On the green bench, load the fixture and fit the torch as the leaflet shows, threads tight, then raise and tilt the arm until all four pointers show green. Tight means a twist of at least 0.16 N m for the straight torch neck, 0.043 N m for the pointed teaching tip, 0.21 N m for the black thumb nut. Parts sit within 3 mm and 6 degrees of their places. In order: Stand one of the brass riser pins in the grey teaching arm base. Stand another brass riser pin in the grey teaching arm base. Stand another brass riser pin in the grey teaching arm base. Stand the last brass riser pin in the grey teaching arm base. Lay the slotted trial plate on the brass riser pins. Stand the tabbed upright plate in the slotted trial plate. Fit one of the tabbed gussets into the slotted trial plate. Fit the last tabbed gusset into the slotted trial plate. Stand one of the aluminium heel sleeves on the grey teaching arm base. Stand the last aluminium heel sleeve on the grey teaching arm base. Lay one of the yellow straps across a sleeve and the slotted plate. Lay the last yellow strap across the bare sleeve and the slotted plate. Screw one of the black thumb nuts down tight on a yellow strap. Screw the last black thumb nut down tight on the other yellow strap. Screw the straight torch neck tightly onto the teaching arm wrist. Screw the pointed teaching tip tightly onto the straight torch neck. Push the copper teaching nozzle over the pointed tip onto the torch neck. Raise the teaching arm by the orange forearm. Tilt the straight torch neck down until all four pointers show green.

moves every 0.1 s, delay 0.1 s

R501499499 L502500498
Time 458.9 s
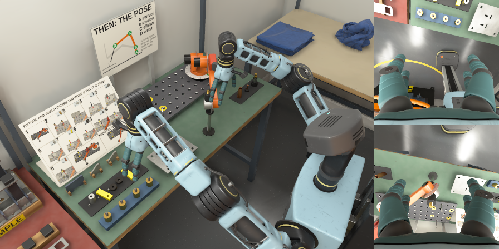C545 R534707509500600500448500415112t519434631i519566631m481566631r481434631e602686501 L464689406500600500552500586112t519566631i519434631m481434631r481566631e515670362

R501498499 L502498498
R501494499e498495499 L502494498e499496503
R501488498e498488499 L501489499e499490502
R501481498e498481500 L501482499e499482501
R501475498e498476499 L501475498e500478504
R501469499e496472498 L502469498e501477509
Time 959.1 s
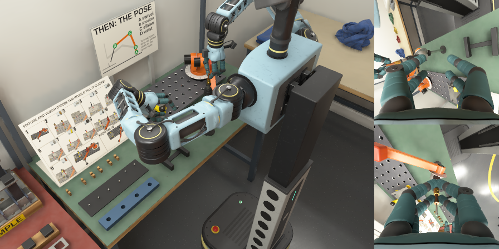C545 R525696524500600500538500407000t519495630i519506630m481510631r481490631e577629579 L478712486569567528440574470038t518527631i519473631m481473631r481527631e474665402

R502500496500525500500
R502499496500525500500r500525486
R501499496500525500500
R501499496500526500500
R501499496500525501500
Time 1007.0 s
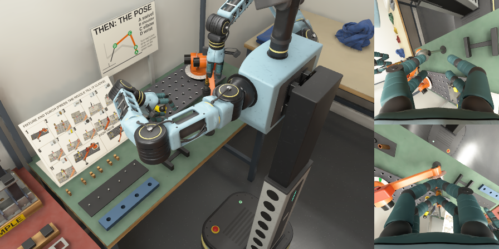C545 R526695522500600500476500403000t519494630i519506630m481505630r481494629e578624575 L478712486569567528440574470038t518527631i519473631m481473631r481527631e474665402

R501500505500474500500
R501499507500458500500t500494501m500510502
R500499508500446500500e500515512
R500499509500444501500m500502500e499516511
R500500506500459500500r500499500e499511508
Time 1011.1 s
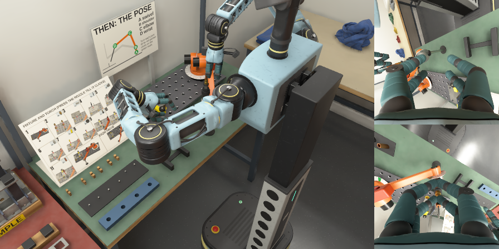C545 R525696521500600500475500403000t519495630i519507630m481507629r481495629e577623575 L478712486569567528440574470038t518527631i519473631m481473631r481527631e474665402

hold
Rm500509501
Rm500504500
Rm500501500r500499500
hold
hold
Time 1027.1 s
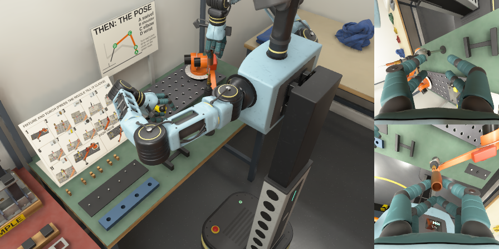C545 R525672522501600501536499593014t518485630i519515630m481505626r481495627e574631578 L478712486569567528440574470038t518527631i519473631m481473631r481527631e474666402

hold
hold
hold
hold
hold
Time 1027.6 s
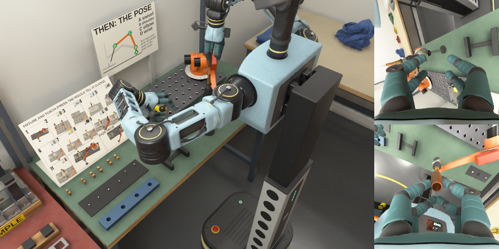C545 R524673521500600500533500594014t518485630i519515630m481505626r481495627e573631578 L478712486569567528440574470038t518527631i519473631m481473631r481527631e474666402

hold
hold
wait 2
R503500500
hold
hold
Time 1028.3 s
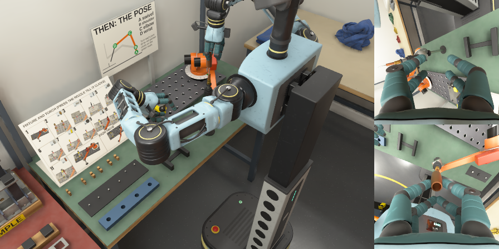C545 R524673520500600500533500594014t518485630i519515630m481505626r481495627e573631578 L478712486569567528440574470038t518527631i519473631m481473631r481527631e474666402

hold
R504508501501500501500
R505518502502500501500
R505527502502500501500
R504529501e499507504
R503529500
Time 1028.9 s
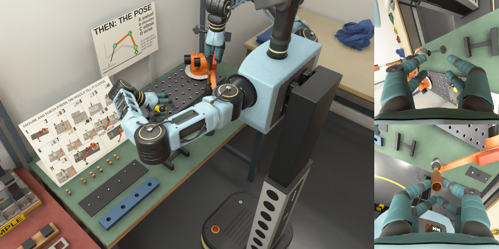C545 R525678521499600502533499594014t518485630i519515630m481505626r481495627e573633579 L478712486569567528440574470038t518527631i519473631m481473631r481527631e474666402

R502526500
R502517500
R502508500
hold
hold
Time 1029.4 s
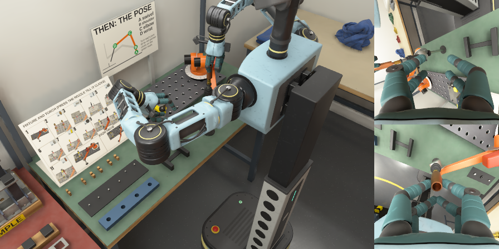C545 R525687521499600502533498594014t518485630i519515630m481505626r481495627e572635580 L478712486569567528440574470038t518527631i519473631m481473631r481527631e474666402

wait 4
R502500500t501519492i499467480m500480488
R502501500i499467480
R502504500i499467480
R502505500t500520491i499467480r500520487
R502506500i499468480
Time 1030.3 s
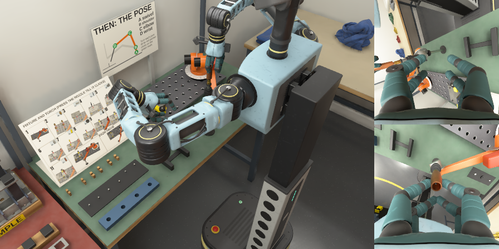C545 R525688521499600502533498594014t519485630i519515630m481505627r481495627e572636580 L478712486569567528440574470038t518527631i519473631m481473631r481527631e474666402

R502506500i499468481m500480488r500520488
R502507500i499468481
R502507500
R502507500i499468481
R501507500i499468481m500481488
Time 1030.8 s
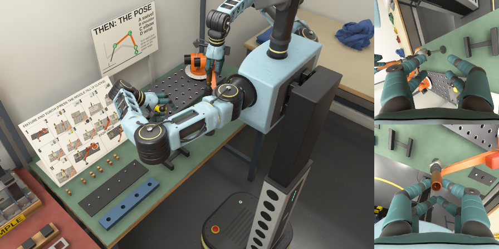C545 R525691521499600502533498594014t519485630i519515630m481505627r481495627e572637581 L478712486569567528440574470038t518527631i519473631m481473631r481527631e474666402

R501506500t500519492i499468481
R502499500i499468481
hold
R501499500
hold
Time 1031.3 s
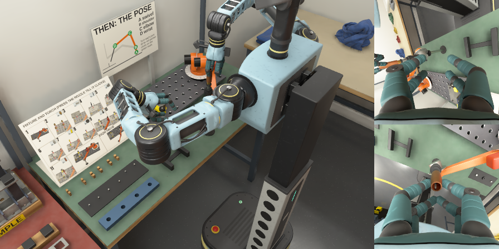C545 R525692521499600502533498594014t519485630i519515630m481505627r481495627e572637581 L478712486569567528440574470038t518527631i519473631m481473631r481527631e474666402

hold
hold
hold
R501499500
hold
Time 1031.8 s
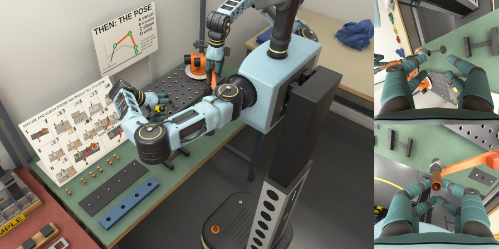C545 R525692521499600502533498594014t519485630i519515630m481505627r481495627e572637581 L478712486569567528440574470038t518527631i519473631m481473631r481527631e474666402

R501501501
R502503501i499469481r500519488
R502506500
R502507500
hold
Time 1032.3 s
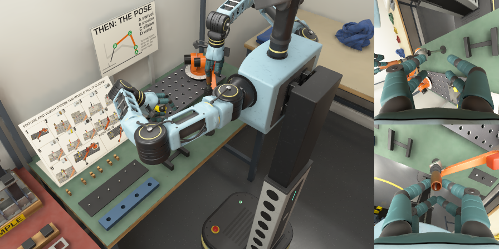C545 R525693521499600502533499594014t519485630i519515630m481505627r481495627e572638581 L478712486569567528440574470038t518527631i519473631m481473631r481527631e474666402

hold
hold
R502502501
R502504501
R502505501501500500500
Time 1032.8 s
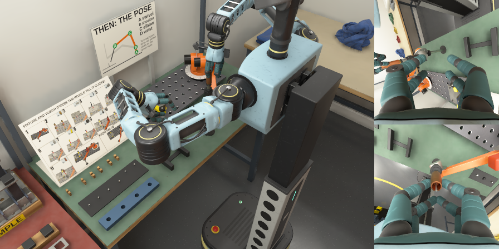C545 R525694521499600502533499594014t519484630i519515630m481505627r481495627e572638581 L478712486569567528440574470038t518527631i519473631m481473631r481527631e474666402

R501506501
R501507501
R502507501
R502506501
R502505501
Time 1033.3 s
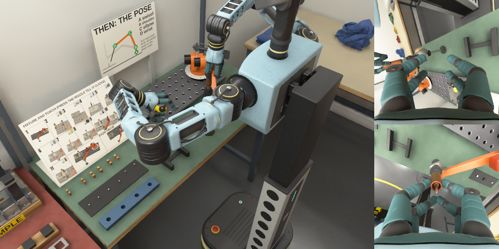C545 R524695521499600502533498594014t519484630i519515630m481505627r481495627e571639581 L478712486569567528440574470038t518527631i519473631m481473631r481527631e474666402

hold
Rt500520491i500468481r500520487
R501502501
R501500501
R501499501
R501499501
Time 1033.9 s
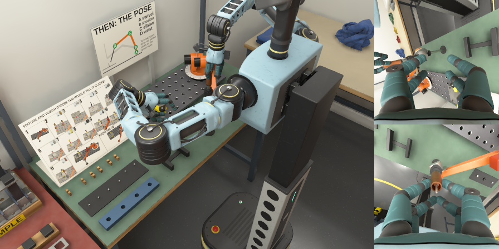C545 R525695521498600503533498594014t519484630i519515630m481505627r481495627e571639581 L478712486569567528440574470038t518527631i519473631m481473631r481527631e474666402

R501499501
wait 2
Rt500515494i500475487m500485491r500515491
Rt500505498i500491496m500495497r500505497
Rt500499500i500501500m500501500r500499500
R502497501t500497500i500503500m500503500r500497500
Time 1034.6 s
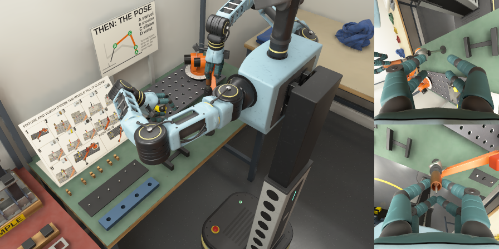C545 R525695521499600502533498594015t519483630i519515630m481506627r481494627e571639581 L478712486569567528440574470038t518527631i519473631m481473631r481527631e474666402

R502485500t500496500i500505500m500505500r500495500
R502470501500501500500t500486500i500515500m500518502r500482502
R502453503500505500500t500486500i500513500m500520503r500480503
R503446507500511500500t500491500i500510500m500518503r500483503
R504455514499522500500i500504501m500511502r500489502
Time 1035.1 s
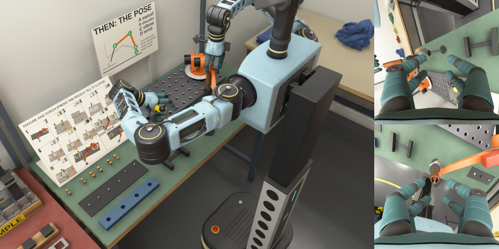C545 R525684522499600503536498593042t519469630i519528630m481522629r481478629e572636580 L478712486569567528440574470038t518527631i519473631m481473631r481527631e474666402

R504472521499533501500
R504487526499540501500t500501501m500503501e522490507
R505497528499543500500e522492508
R505508529499543500500
R505520528499543500500r500499500
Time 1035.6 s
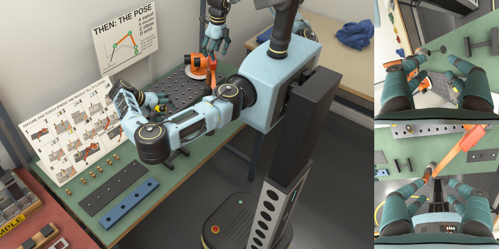C545 R526675531499600501577500564045t519469631i519530631m481530631r481470631e581630582 L478712486569567528440574470038t518527631i519473631m481473631r481527631e474666402

R504537525500539500500
R504552522500535500500
R504562519500528500500
R503564516500523500500
R503558510500516500500e499518508
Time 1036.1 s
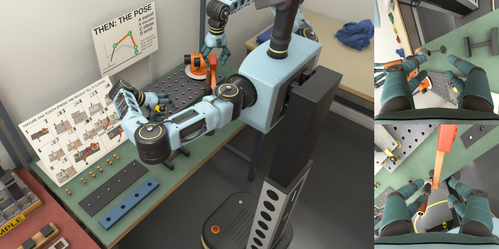C545 R527694541500600500599500516045t519469631i519530631m481530631r481470631e587635588 L478712486569567528440574470038t518527631i519473631m481473631r481527631e474665402

R503550506500510500500
R503541502
R502532500
R502520500
hold
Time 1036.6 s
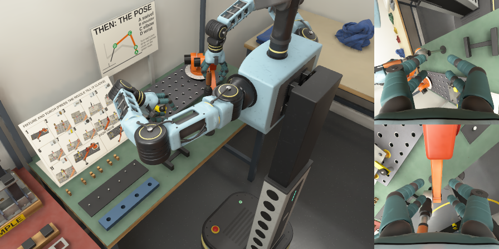C545 R527713543501600500600499504045t519469631i519530631m481530631r481470631e585642590 L478712486569567528440574470038t518527631i519473631m481473631r481527631e474666402

hold
hold
hold
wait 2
R502512501501500501500
R502525502
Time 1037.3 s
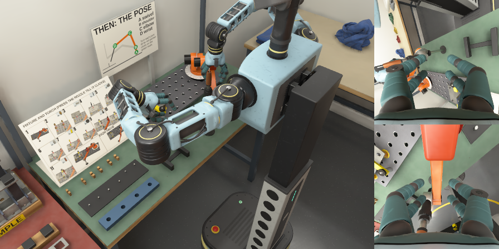C545 R527715543500600500600500505045t519469631i519530631m481530631r481470631e585643591 L478712486569567528440574470038t518527631i519473631m481473631r481527631e474666402

R502534502
R502533501501499500500
R502523500
hold
hold
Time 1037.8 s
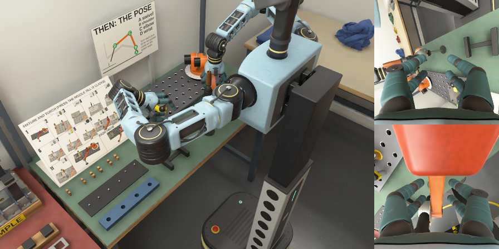C545 R527727544500600502600500505045t519469631i519530631m481530631r481470631e582648591 L478712486569567528440574470038t518527631i519473631m481473631r481527631e474666402

hold
hold
hold
Rt499513500i500488500m500488500r500512500
hold
Rt500513500i500487500m500488500r500512500
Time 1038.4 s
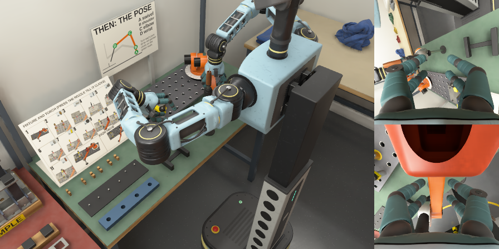C545 R527727544500600502600500505035t519475632i519526632m481526631r481474631e582648591 L478712486569567528440574470038t518527631i519473631m481473631r481527631e474666402

Ri500494500m500494500r500505500
Rt500501499i500499499m500499499
Rt500511495i500484494m500485494r500514495
Rt500520491i500471486m500472487r500527487
R501499500500501500500t500527487i500462478m500463479r500536479
Rt500526487i500462478m500463479r500536479
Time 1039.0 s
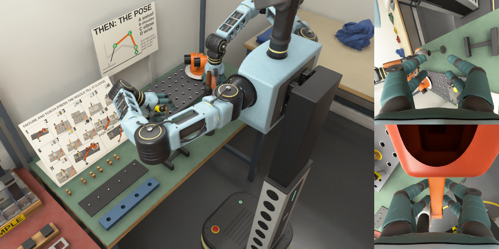C545 R527727544500600502600500505020t519482631i519518631m481518631r481482631e582648591 L478712486569567528440574470038t518527631i519473631m481473631r481527631e474666402

R499497501
R496495501500502501500i500463477m500463478
R492493502500503501500
R488491504500505501500
R484489505500506501500
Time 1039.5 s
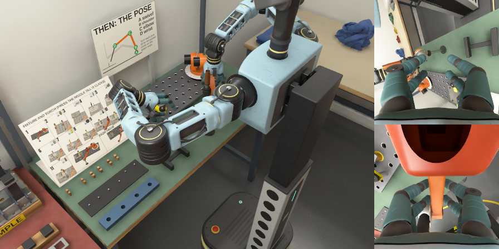C545 R525726544500600501600500503019t518483631i519518631m481518631r481483630e581648591 L478712486569567528440574470038t518527631i519473631m481473631r481527631e474666402

R480487508500507501500
R478485510500508501500
R476484513501509501500e491492493
R474483517501510501500
R473483520501511501500
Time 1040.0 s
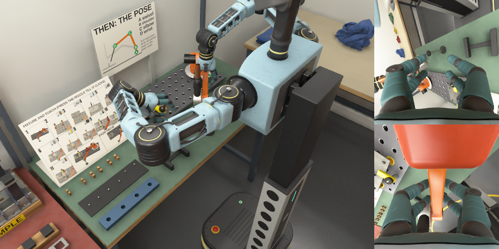C545 R517721545500600500600500492019t518483631i519518631m481518631r481483630e578647589 L478712485569567528440574470038t518527631i519473631m481473631r481527631e474666402

R472483524502512500500
R472484528502512500500
R473485531503513500500
R474485531502513501500
R474484525502513501500
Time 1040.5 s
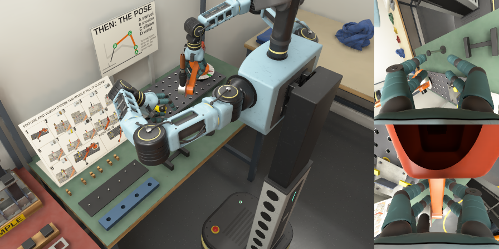C545 R505715553501600499597499476019t518483630i519518631m481518631r481483630e574646586 L478712486569567528440574470038t518527631i519473631m481473631r481527631e474665403

R475483529502514501500
R478484533501514501500
R481486538501514501500
R484488540502513500500
R487490538502513500500
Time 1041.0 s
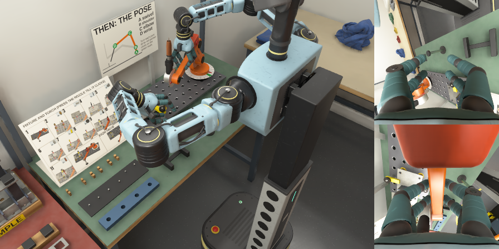C545 R493707562500600499591500458019t518483630i519518631m481518631r481483630e569646583 L478712485569567528440574470038t518527631i519473631m481473631r481527631e474665403

R489490532502512500500
R490490526502512501500
R492491529501511501500
R495492531501510501500
R498494532501510501500
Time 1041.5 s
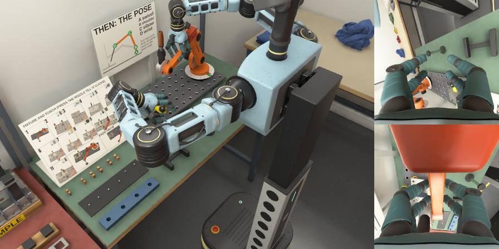C545 R487703572500600499583499444019t518483630i519519631m481519631r481483630e565646580 L478712484569567529440574470038t518527631i519473631m481473631r481527631e474666402

R501496530501509500500
R502498527501508500500
R502498520501506500500
R501499513502505500500
R500498505
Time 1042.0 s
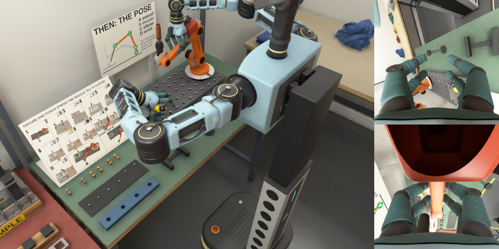C545 R487702584500600499575499434019t518483630i519518631m481518631r481483630e564647579 L479712487569567528440574470038t518527631i519473631m481473631r481527631e474666403

R500498501501502501500
R501498500500501501500
hold
hold
hold
hold
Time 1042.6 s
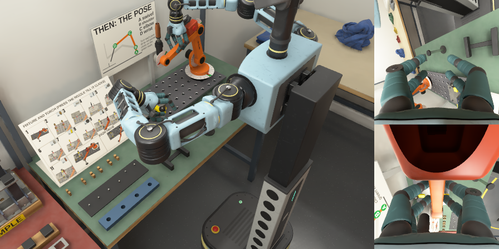C545 R486702585501600501574500433019t519483630i519518631m481518631r481483630e563647578 L478712486569567528440574470038t518527631i519473631m481473631r481527631e474666402

hold
hold
R502499499500500500500
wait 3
R501499499t500516493i500476489m500476489r500523489 Lt500508500i500492500m500492500r500509500
R501498499499500502500t500503499i500496499m500496499r500504499
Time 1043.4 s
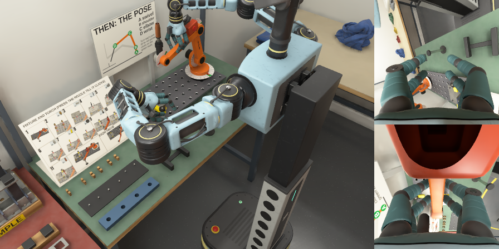C545 R486702585501600501574500433019t519483630i519518631m481518631r481483630e563647578 L478712486569567528440574470039t518527631i519473631m481473631r481527631e474666402

Rt500498500i500502500m500502500r500498500
R501496499t500496500i500504500m500504500r500496500 L501499501500500501500m500496500
R501482499t500492500i500507500m500507500r500492500 L497495511502497507500
R503467497t500478500i500521499m500521499r500478499 L492490523503493515500
R514459486i500519500m500519500r500480500 L487484536505488523500
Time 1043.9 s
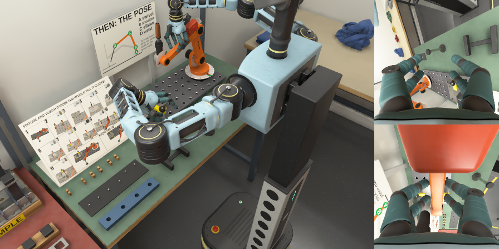C545 R486698584500600500574500433031t519477630i519524631m481524631r481477631e563647578 L477711488565569530438572469054t518535631i519465631m481465631r481535631e474665402

R527462473t500486500i500514500m500514500r500485500 L485481544507485528500
R541475459500501500500r500494500 L484479550509484531500
R550489452 L485479551510483531500
R559502456499505503500 L488479551512483531500
R565510467499509506500 L491480551513482531500
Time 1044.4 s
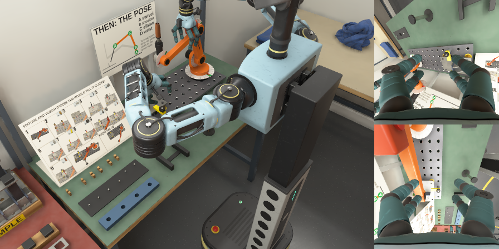C545 R499687570498600501573502432065t519459631i519541631m481540631r481460631e573637582 L469704507525584547421546460054t518535631i519465631m481465631r481535631e472663406

R567516493498516512500e575501530 L496481551515483531500
R566521518498522516500 L501482551516483531500
R561524539496525519500 L506483551517484530500e483492540
R556525549495526520500 L509484551518484530500e482492551
R553525553494526520500 L512485550520485530500e483496561
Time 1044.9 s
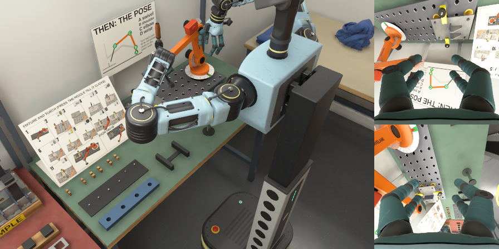C545 R524695573477597503551514415065t519459631i519541631m481541631r481460631e606639594 L466697529475573564418519446054t518535631i519465631m481465631r481536631e466660417

R551525553493526520500 L516486549521485530500e485504573
R550525553491526521500 L520486547522486529500e490509580
R550525553490525521500 L523487546523487528500e499513587
R550525552489524521500 L525488545523488528500
R548524550489522520500 L526490542522489526500
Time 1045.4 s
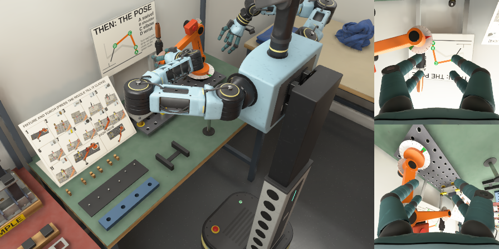C545 R545705597449586505511512401065t519459631i519541631m481541631r481460631e646661588 L472691550438535570426503433054t518535631i519465631m481465631r481536631e460661447

R540520543491518517500 L523492534519492522500
R531515533492514514500 L518494525515494517500
R519509519496509508500 L510496514510497511500
R509503508498505504500e505507492
Re502505497
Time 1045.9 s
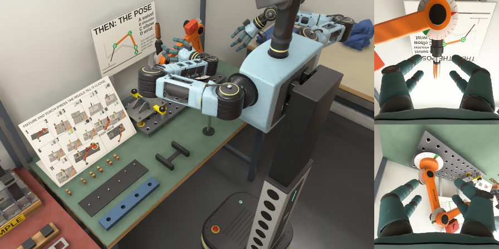C545 R559712613433574508488500401065t519459631i519541631m481541631r481460631e663673572 L479687563426501567433500426054t518535631i519465631m481465631r481536631e467667473

R500499499
hold
hold
hold
hold
